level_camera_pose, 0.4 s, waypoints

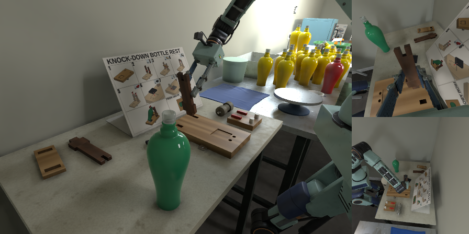R 54 249 724, -46 71 -54, -77 -2 63, 39. Base. Camera 420, 1 45 89, 100 -2 0
R513562431454571446423498563039 B500500500

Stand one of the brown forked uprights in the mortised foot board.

R525564450443546432423499564029
